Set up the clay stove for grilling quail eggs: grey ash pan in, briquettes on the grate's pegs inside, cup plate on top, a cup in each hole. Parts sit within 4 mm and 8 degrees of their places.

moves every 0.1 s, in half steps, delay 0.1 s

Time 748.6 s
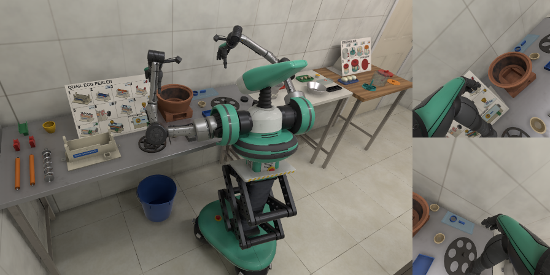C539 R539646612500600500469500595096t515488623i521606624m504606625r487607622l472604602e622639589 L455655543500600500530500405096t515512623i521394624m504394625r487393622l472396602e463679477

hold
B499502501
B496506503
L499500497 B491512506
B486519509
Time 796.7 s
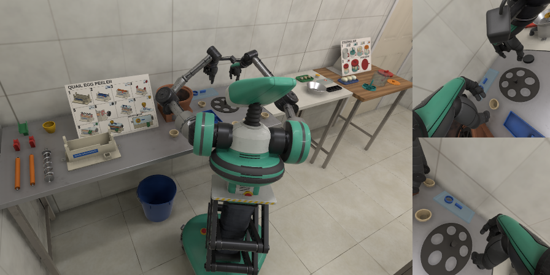C539 R563679627501600499454501589029t515516624i515577625m507544574r490540566l478540559e622662544 L526668597500600500504500400030t515476624i523431626m506431625r490460566l479461559e469668535

Li500499500
Lt500506501i499491501m499506496
Lt500519502i496478502m499521481
Lt500529500i494472500m499523465
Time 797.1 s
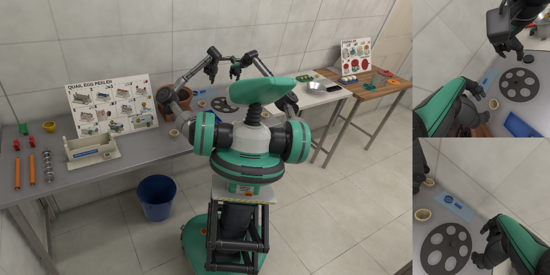C539 R563679627501600499454501589029t515516624i515577625m507544574r490540566l478540559e622662544 L526668597500600499504499400034t514479625i523425627m506435622r490460566l479461559e469668535

Lt501529497i495474496m500516459
Lm501506474
Li497493498m501500487
Lm501500494
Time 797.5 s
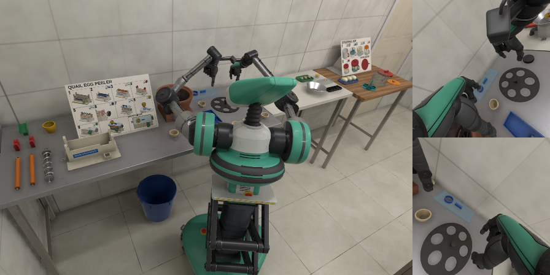C539 R563679627500600499454501589029t515516624i515577625m507544574r490540566l478540559e622662544 L526668597500600499504499400070t515510623i517396624m506457579r490460566l479461559e469668535

Lm500500496
hold
hold
hold
R516496486500502500500 Lt500492502i500507502
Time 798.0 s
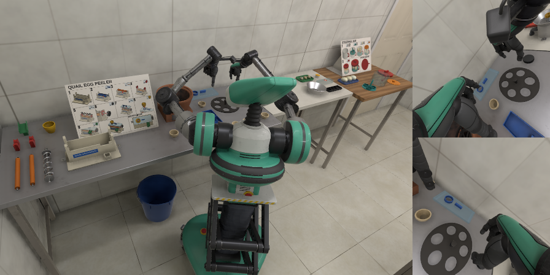C539 R563679627500600499454501589029t515516624i515577625m507544574r490540566l478540559e622662544 L526668597500600499504499400072t515512623i515394624m506456574r490460566l479461559e469668535

R537494472500504500500 Lt500487502i500513502
R556492462500506500500 Lt500484501i500516501
R564490457499508502500 L504500500t500488500i500512500
R573488448499510502500 L517508502500502500500t500490500i500510500
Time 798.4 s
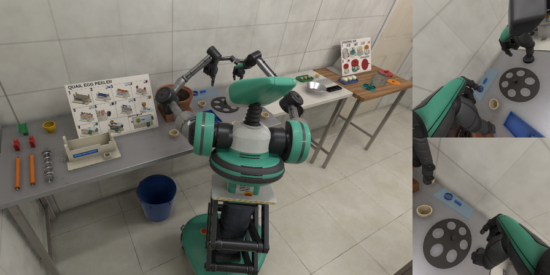C539 R571678621501600500457500590029t515516624i515577625m507544574r490540566l478540559e637666543 L526668598500600499504499400049t516497625i515410626m506456574r490460566l479461559e469668535

R584490440498510499500 L537518504500506500500t500498500i500502500
R590490437498510499500e594512468 L558526506500508500500t500493500i500507500m500500499r500500499l500500499
R592490438497510501500e590508462 L573534507500510500500t500497500i500503500m501500500r501500500l500501500
R591490439497510501500 L583542510500512500500i500503500m500500501r501500500l500500501
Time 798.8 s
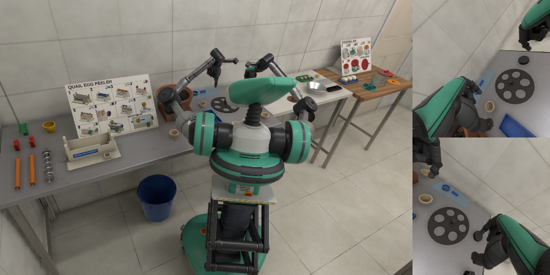C539 R588675608500600501464499593029t515516624i515577625m507544574r490540566l478540559e656669536 L536672599500600499500499400038t515490625i515418626m506456574r490460566l479461559e474670538

R588488440498512499500 L588548513500514500500t500498500i500503500m500500501r500500501l500500501
R586488439498512499500 L593548513503514499500t500492499i500509499m500500498r499500498l500499498
R589486439498510499500 L595546512503514499500t500501500i500501500m500500499r499500500l501500500e553510524
R589488439497510501500 L595544512500514500500t500501500i500497500
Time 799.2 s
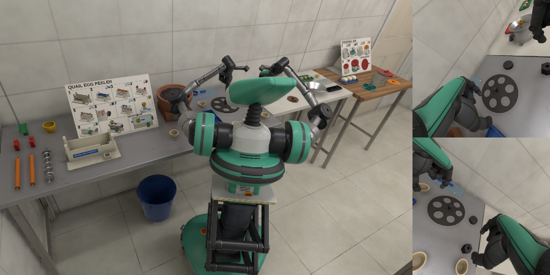C539 R607673595500600501472499596029t515516624i515577625m507544574r490540566l478540559e672671525 L555683601500600500490500401029t515484624i515425625m506456573r490460565l478461559e486673544

R587488438497510501500 L592544510500514500500m500500501r500500501l500500501
R586490439498510499500 L594546511501514498500
R586490439498510499500e554496424 L595548512501516498500
R589488439498512499500e551492416 L595548512503514499500
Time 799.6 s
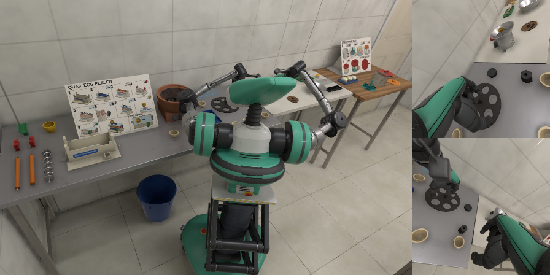C539 R625671582500600501479500598029t515516624i515577625m507544574r490540566l478540559e684672509 L575693603500600499479499402034t515487625i515420625m506456574r490460566l478461560e500676547

R589486439497512501500 L595546512503514499500
R585490441497510501500 L595548514501514498500
R581492445498510499500 L591548516501514498500
R568492452498508499500 L577540516503512499500
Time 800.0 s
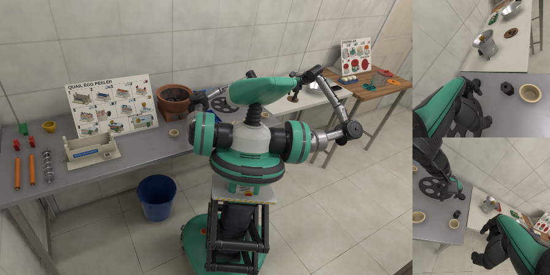C539 R644669569500600500488500599029t515516624i515577625m507544574r490540566l478540559e693670490 L596703606500600499469499405034t515487625i515420625m506456574r490460566l478461560e516678548

R556490459500506500500 L561530512503508499500e552498496
R546490468500506500500 L545524508501506498500e536490496
R538492475 L532518508501506498500e524486497
R522496484 L516510504e510490498
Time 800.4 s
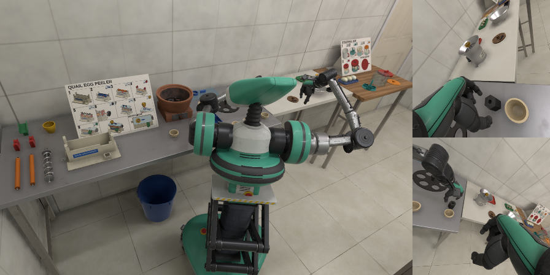C539 R655667560500600500492500600029t515516624i515577625m507544574r490540566l478540559e695669477 L609710608500600499463499407034t515487625i515420625m506456574r490460566l478461560e525677547

L504502502
R500500500
hold
R500500500500502500500 L500502500
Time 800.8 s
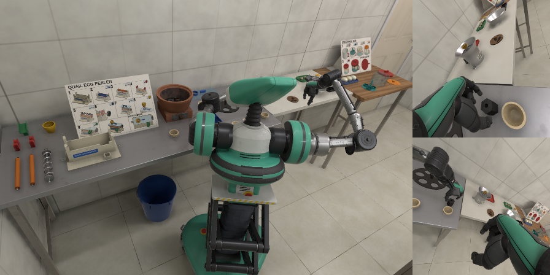C539 R657667559500600500493500600029t515516624i515577625m507544574r490540566l478540559e695669476 L610711608500600500462500407034t515487625i515420625m506456574r490460566l478461560e525676547

L500512500e496498500
L497524501e492494502
L497528501e492496502
L498526499e495500502
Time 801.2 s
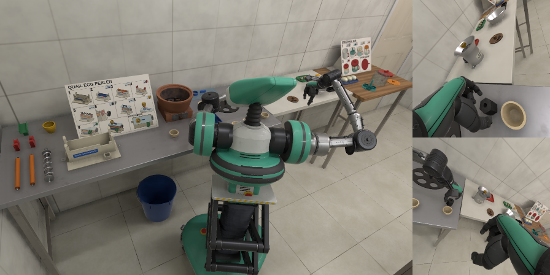C539 R657667559500600500493500600029t515516624i515577625m507544574r490540566l478540559e695669476 L610714609500600500462500407034t515487625i515420625m506456574r490460566l478461560e524676547

L501514498
hold
hold
hold
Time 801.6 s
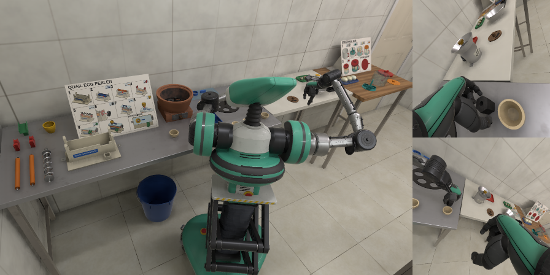C539 R657667559500600500493500600029t515516624i515577625m507544574r490540566l478540559e695669476 L610717608500600500462500407034t515487625i515420625m506456574r490460566l478461560e524676547

Lt500496500i500503500
Lt500494500i500505500
Li500505500
Lt500495500i500505500
Lt500496500i500505500
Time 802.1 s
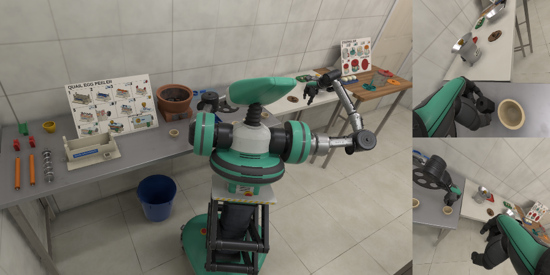C539 R657667559500600500493500600029t515516624i515577625m507544574r490540566l478540559e695669476 L610717608500600500462500407025t515481625i515425625m506456574r490460566l478461560e524676547

Lt500496500i500505500
Lt500496500i500505500
Lt500496500i500505500
Lt499495500i499505500
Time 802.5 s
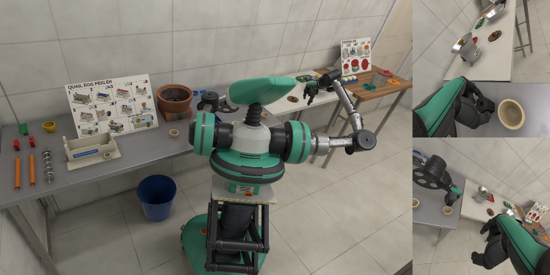C539 R657667559500600500493500600029t515516624i515577625m507544574r490540566l478540559e695669476 L610717608500600500462500407018t515477625i515431626m506456574r490460566l478461560e524676547

Lt500496499i500504499
Lt500490497i501511497m500500498r500500498l501500498
Lt502483495i503517495m500500497r500500497
L500496500t502481495i503518495m500500497r500500497l501500497
L500482500i503519494m500500497r500500497e500482500
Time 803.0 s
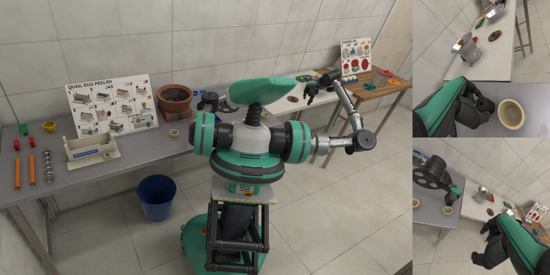C539 R657667559500600500493500600029t515516624i515577625m507544574r490540566l478540559e695669476 L610717608500600500462500407016t515475624i516432625m506456571r490460563l479461557e524676547

L497464501m500500497r500500497l501500498e500472500
L484444501m500500497r500500497l500500498
L468432497500504500500i502518495m500500497r500500497l500500498
L440434493500510500500
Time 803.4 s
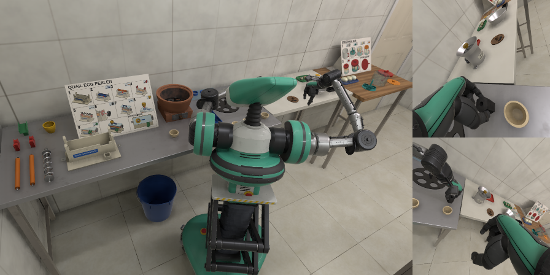C539 R657667559500600500493500600029t515516624i515577625m507544574r490540566l478540559e695668476 L607707608500600500461500408016t515476624i516432625m507456568r490460560l479460555e521670548

L415442494500512500500m500500497r500499497l500499498
L403448491500514500500e404486497
L401448491498516499500m500500497l500499498e405486491
L401448491498516499500e413490485
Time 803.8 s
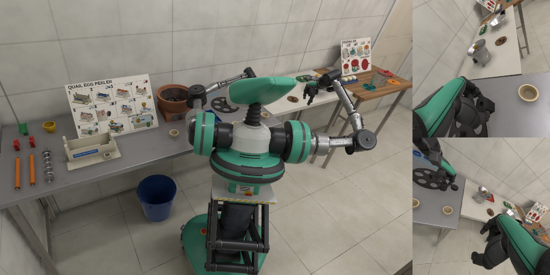C539 R657667559500600500493500600029t515516624i515577625m507544574r490540566l478540559e695668476 L587695607501600501452501412016t515475624i516432625m507456564r490459557l478459552e501667547

L400448492497514501500m500499498r500499499l500499499e420492480
L400448492499514502500e425490476
L400450492499516502500
L398454491497516501500r499498499
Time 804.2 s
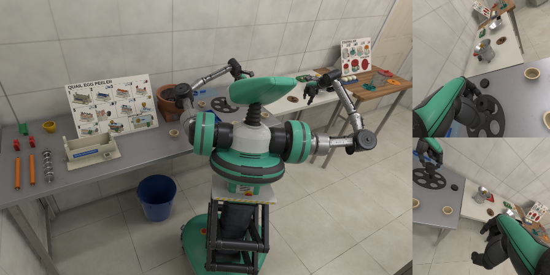C539 R657667559500600500493500600029t515516624i515577625m507544574r490540566l478540559e695668476 L566684606500600501443501418017t515475624i515432625m507455562r490459556l478459551e485666543

L397460493498516499500
L395466494500516500500
L393470493499516502500
L391476492497516501500e448500466
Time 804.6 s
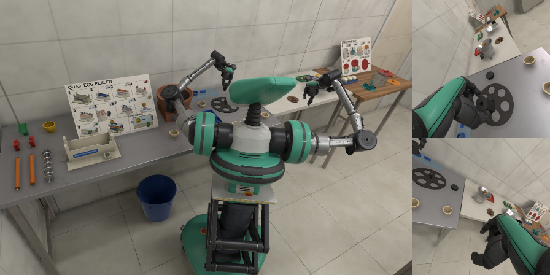C539 R657667559500600500493500600029t515516624i515577625m507544574r490540566l478540559e695668476 L544676605500600501434501425017t515475624i515432625m507455562r489457556l478458551e472667536

L391482492498516499500e448500461
L388488493500516500500
L388490493500516500500
L389498491499516502500
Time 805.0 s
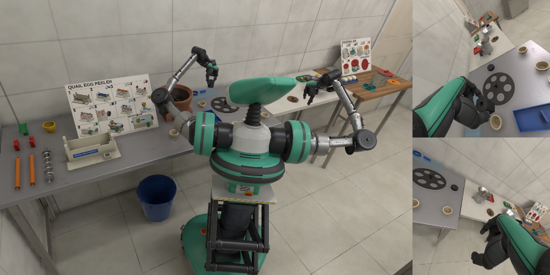C539 R657667559500600500493500600029t515516624i515577625m507544574r490540566l478540559e695668476 L520673604501600501425501434017t515475624i515432625m507455562r489457556l478458551e461668528

L390504489499516502500
L390510489499518502500
L388516488498518499500
L390516489498516499500e478500473
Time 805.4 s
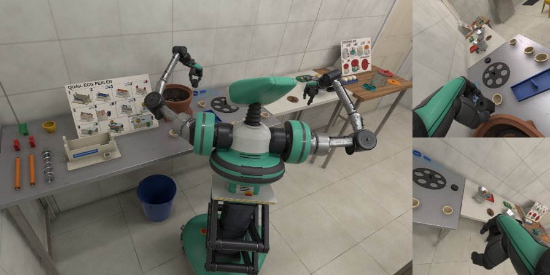C539 R657667559500600500493500600029t515516624i515577625m507544574r490540566l478540559e695668476 L496675602501600500417501444017t515475624i515432625m507455562r489457556l478458551e455670522

L392516490499516502500
L397522493501514503500
L408534494500514500500
L433552494500510500500
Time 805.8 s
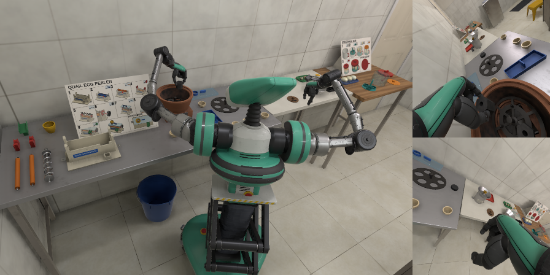C539 R657667559500600500493500600029t515516624i515577625m507544574r490540566l478540559e695669476 L474681601501600500412501453017t515475624i515432625m507455562r489457556l478458551e452671518

L458562494499506502500
L480554496
L494538499
L500520500
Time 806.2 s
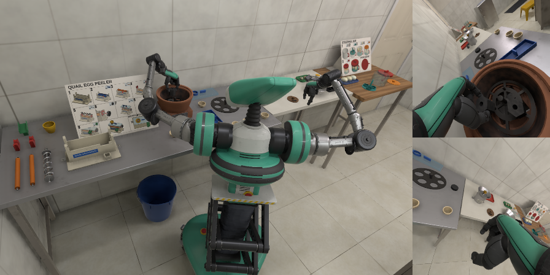C539 R657667559500600500493500600029t515516624i515577625m507544574r490540566l478540559e695669476 L468692600500600500410500456017t515475624i515432625m507455562r489457556l478458551e450674516

hold
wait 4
L503498499
hold
hold
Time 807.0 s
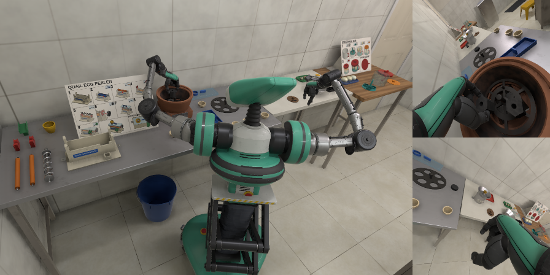C539 R657667559500600500493500600029t515516624i515577625m507544574r490540566l478540559e695669476 L469693600500600500410500456017t515475624i515432625m507455562r489457556l478458551e450675515

L500498500
hold
L500500500
L500508500
L503518499
L503524499
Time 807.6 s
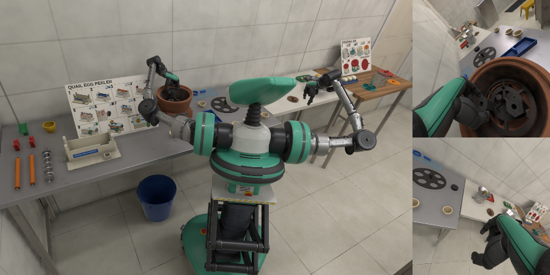C539 R657667559500600500493500600029t515516624i515577625m507544574r490540566l478540559e695669476 L469695600500600500410500456017t515475624i515432625m507455562r489457556l478458551e450675515

L501524498
L500522500
L500518500
L500510500
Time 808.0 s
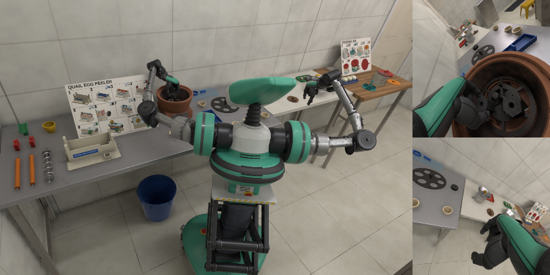C539 R657667559500600500493500600029t515516624i515577625m507544574r490540566l478540559e695669476 L469700600500600500410500456017t515475624i515432625m507455562r489457556l478458551e449677514

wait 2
Lt501490498i501509498
Lt500501500i500501500
Li500499500
Lt500501500i500498500
L500500500t500501500i500498500
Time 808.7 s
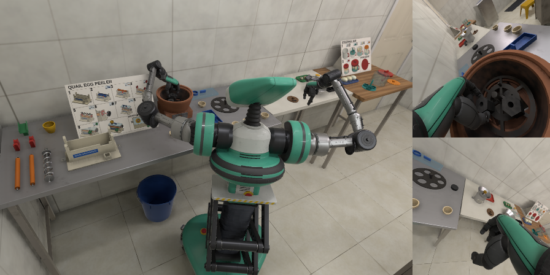C539 R657667559500600500493500600029t515516624i515577625m507544574r490540566l478540559e695669476 L469700600500600500410500456020t515478624i515430626m507455562r489457556l478458551e449677514

Lt500502500i500498500
Lt500507500i500493500m500501504r500501504l500501502
Lt500506500m500501506l501503503
Lt500504500m500500507r500502507l501502505
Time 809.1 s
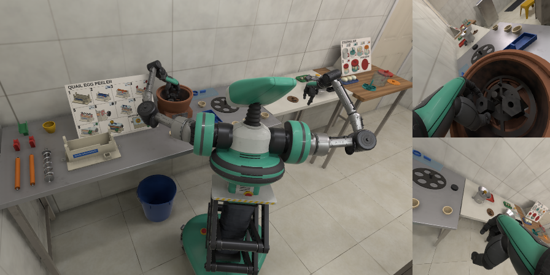C539 R657667559500600500493500600029t515516624i515577625m507544574r490540566l478540559e695669476 L469700600500600500410500456028t515483624i515424626m507456566r490458559l478460553e449677514

Lt500501500m500500506r500500504
Lm500500505r500499503
Lm500500504r500500502l500500502
L500492500
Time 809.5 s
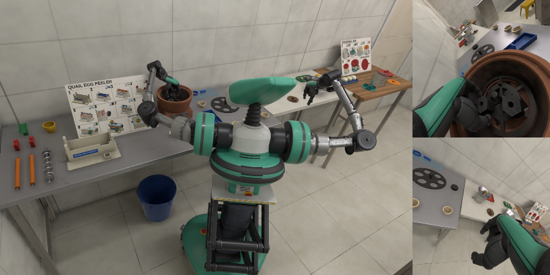C539 R657667559500600500493500600029t515516624i515577625m507544574r490540566l478540559e695669476 L469700600500600500410500456030t515484624i515423626m507456573r490458563l478461557e449677514

L500476500l500500502
L501456498r500501501e503480506
L501436498l501500501
L505430491500496500500r500501501
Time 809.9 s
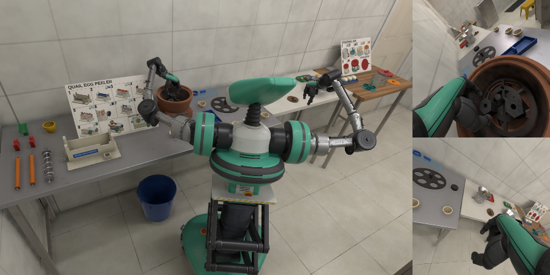C539 R657667559500600500493500600029t515516624i515577625m507544574r490540566l478540559e695669476 L469692600500600500410500456030t515484624i515423626m507456574r490459565l478461559e450674515

L510442481500488500500r500500501
L513458466500480500500
L519470456500474500500
L524476447500468500500
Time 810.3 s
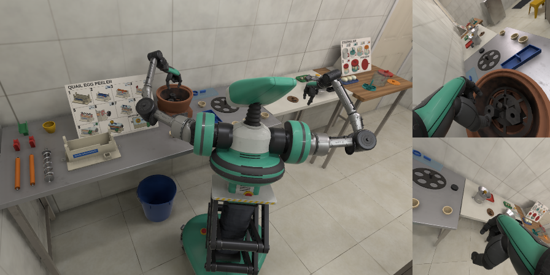C539 R657667559500600500493500600029t515516624i515577625m507544574r490540566l478540559e695669476 L472682594500600500417500444030t515484624i515423626m507456574r490460566l479461559e446672509

L525478443498466499500
L525476443498466499500
L527476444500464500500
L528476442500464500500
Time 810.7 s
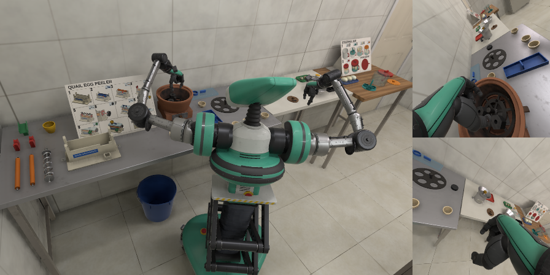C539 R657667559500600500493500600029t515516624i515577625m507544574r490540566l478540559e695669476 L477677582500600500435500424030t515484624i515423626m507456574r490460566l479461559e441671496

L527478440499464497500
L528478438499466497500
L529476441500466500500
L528478442500464500500
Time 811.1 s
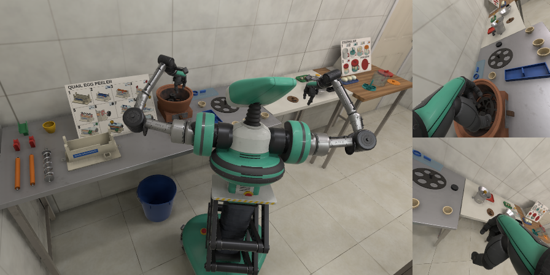C539 R657667559500600500493500600029t515516624i515577625m507544574r490540566l478540559e695669476 L483672569500600500456500410030t515484624i515423626m507456574r490460566l479461559e439669485

L528480442498464499500
L526482446498470499500
L522484455498474499500
L516488465498480499500
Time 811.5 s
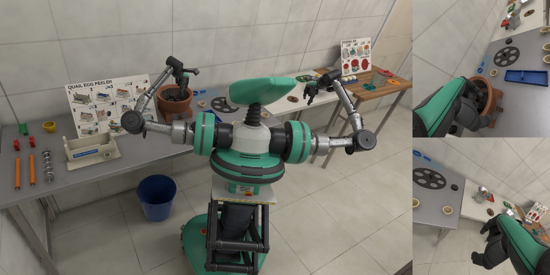C539 R657667559500600500493500600029t515516624i515577625m507544574r490540566l478540559e695669476 L488669557500600500479500402030t515484624i515423626m507456574r490460566l479461559e438668480

L513490475498484499500
L508492484500490500500
L504496493
hold
